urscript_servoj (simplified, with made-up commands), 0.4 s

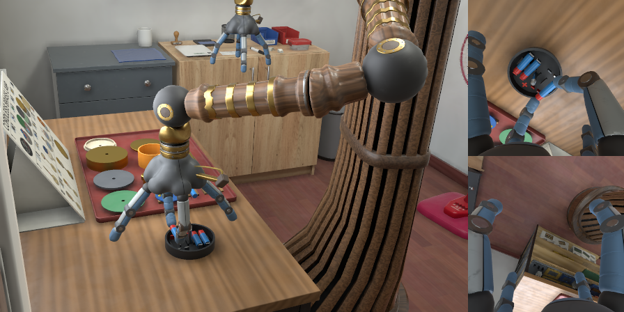R joints 105 105 -123 142 72 -58 -53, 297 -498 160, 0 0 -100, 0 100 0, 195, tips 0 -110 179, 109 0 179, 0 109 179, -109 0 179. L joints 84 75 -109 104 70 -76 -49, 538 530 52, 0 0 -100, -28 96 0, 46, tips 0 32 179, 132 0 168, 0 -33 179, -132 0 168. Torso joints 423. Base. Camera 521 1506 681, -10 -90 -42, -100 9 4
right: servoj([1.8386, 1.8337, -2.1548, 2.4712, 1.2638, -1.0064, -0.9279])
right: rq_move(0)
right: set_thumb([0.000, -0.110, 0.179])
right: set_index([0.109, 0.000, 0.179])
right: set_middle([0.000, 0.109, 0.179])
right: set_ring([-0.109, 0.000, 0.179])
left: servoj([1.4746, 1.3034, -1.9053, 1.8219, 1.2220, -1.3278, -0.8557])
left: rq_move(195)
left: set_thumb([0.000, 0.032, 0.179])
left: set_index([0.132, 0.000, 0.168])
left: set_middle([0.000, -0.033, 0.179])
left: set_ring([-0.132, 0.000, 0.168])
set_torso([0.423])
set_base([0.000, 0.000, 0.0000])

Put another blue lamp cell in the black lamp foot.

left: servoj([1.4735, 1.2917, -1.9149, 1.8107, 1.2080, -1.3179, -0.8583])
left: rq_move(193)
left: set_thumb([0.000, 0.034, 0.179])
left: set_index([0.132, 0.000, 0.169])
left: set_middle([0.000, -0.034, 0.179])
